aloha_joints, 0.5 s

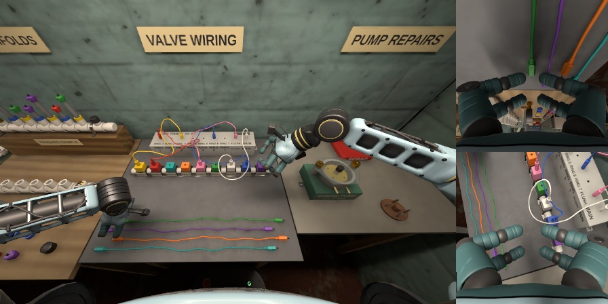R joints 78 65 -79 121 99 -59 67, 441 -112 192, 15 57 -81, 97 -26 -1, 22, tips 19 -19 109, 19 19 109, -19 19 109, -19 -19 109. L joints 64 83 -97 133 49 -90 58, 306 385 30, 0 44 -90, -100 0 0, 16, tips 19 16 109, 19 -16 109, -19 -16 109, -19 16 109. Torso joints 693. Base. Head 0 49. Camera 131 0 591, 66 0 -75, 0 -100 0
[1.116, 1.443, -1.699, 2.319, 0.861, -1.579, 1.016, 0.14, 0.019, 0.016, 0.109, 0.019, -0.016, 0.109, -0.019, -0.016, 0.109, -0.019, 0.016, 0.109, 1.368, 1.130, -1.382, 2.108, 1.734, -1.031, 1.174, 0.20, 0.019, -0.019, 0.109, 0.019, 0.019, 0.109, -0.019, 0.019, 0.109, -0.019, -0.019, 0.109, 0.693, 0.000, 0.000, 0.000, -0.001, 0.850]

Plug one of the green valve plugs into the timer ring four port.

[1.056, 1.369, -1.732, 2.249, 0.797, -1.531, 1.071, 0.14, 0.019, 0.016, 0.109, 0.019, -0.016, 0.109, -0.019, -0.016, 0.109, -0.019, 0.016, 0.109, 1.368, 1.129, -1.382, 2.108, 1.734, -1.031, 1.175, 0.20, 0.019, -0.020, 0.109, 0.019, 0.019, 0.109, -0.019, 0.018, 0.109, -0.019, -0.018, 0.109, 0.693, 0.000, 0.000, 0.000, -0.002, 0.850]
